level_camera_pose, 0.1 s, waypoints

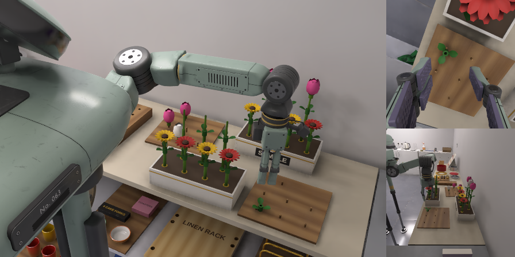R 211 662 823, 0 100 1, 3 -1 100, 52. Base. Camera 799, 2 55 83, 100 -4 0
R553666456500600501503499600052 B500500500

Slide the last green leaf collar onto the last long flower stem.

R553673455500600500500500600052 B500499500
